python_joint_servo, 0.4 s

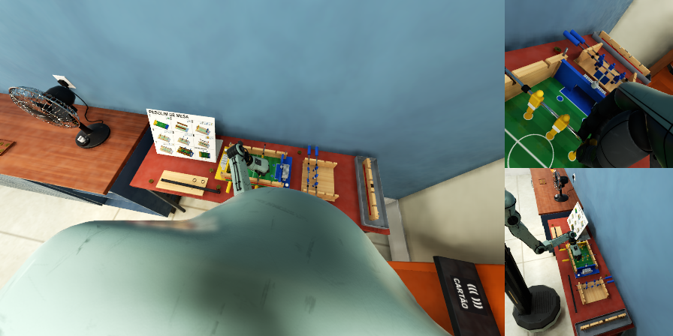R joints -32 13 76 -36 -97 103, 538 137 79, 2 0 -100, 30 -95 0, 5, tips 20 43 148, 30 67 150, 8 67 149, -13 52 68. Torso joints 844. Base. Head 20 62. Camera 91 22 985, 44 16 -88, 34 -94 0
arm.servo_j([-0.557, 0.229, 1.326, -0.635, -1.696, 1.790])
arm.gripper.move(0.005)
arm.move_thumb(0.020, 0.043, 0.148)
arm.move_index(0.030, 0.067, 0.150)
arm.move_middle(0.008, 0.067, 0.149)
arm.move_ring(-0.013, 0.052, 0.068)
torso.move(0.844)
base.move(0.000, 0.000, 0.000)
head.move(0.350, 1.083)

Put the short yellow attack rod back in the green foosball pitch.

arm.servo_j([-0.560, 0.232, 1.294, -0.632, -1.673, 1.810])
arm.gripper.move(0.003)
arm.move_thumb(0.020, 0.042, 0.148)
arm.move_index(0.030, 0.068, 0.150)
arm.move_middle(0.008, 0.068, 0.150)
